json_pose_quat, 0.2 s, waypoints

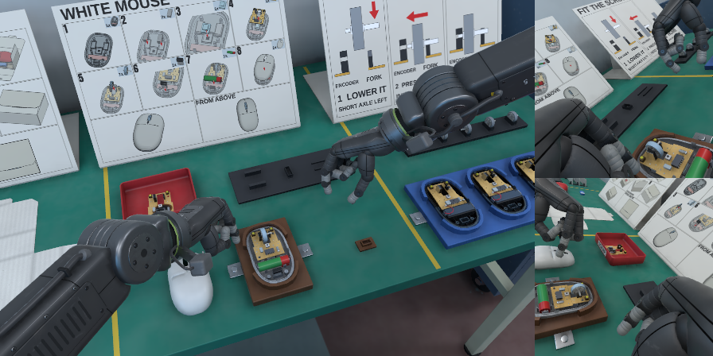R 453 -52 92, -24 36 -90, 83 55 0, 15, tips 13 20 104, 13 59 105, 5 37 62, -8 33 56, -17 32 50. L 467 128 74, -11 -40 -91, -72 66 -21, 0, tips 18 -37 68, 15 -39 104, 5 -37 63, -9 -34 56, -19 -33 50. Camera 123 236 596, 60 -30 -74, -47 -88 -3
{"right": {"position": [0.453, -0.052, 0.092], "rotation": [0.193, -0.461, -0.860, -0.104], "gripper": 0.015, "thumb": [0.013, 0.020, 0.104], "index": [0.013, 0.059, 0.105], "middle": [0.005, 0.037, 0.062], "ring": [-0.008, 0.033, 0.056], "little": [-0.017, 0.032, 0.050]}, "left": {"position": [0.467, 0.128, 0.074], "rotation": [0.130, 0.378, -0.901, 0.169], "gripper": 0.000, "thumb": [0.018, -0.037, 0.068], "index": [0.015, -0.039, 0.104], "middle": [0.005, -0.037, 0.063], "ring": [-0.009, -0.034, 0.056], "little": [-0.019, -0.033, 0.050]}}

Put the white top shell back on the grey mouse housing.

{"right": {"position": [0.452, -0.052, 0.091], "rotation": [0.194, -0.460, -0.860, -0.102], "thumb": [0.013, 0.021, 0.104], "index": [0.013, 0.058, 0.105]}, "left": {"position": [0.466, 0.142, 0.073], "rotation": [0.111, 0.296, -0.938, 0.145], "thumb": [0.019, -0.037, 0.067], "index": [0.015, -0.040, 0.105], "middle": [0.005, -0.036, 0.063]}}
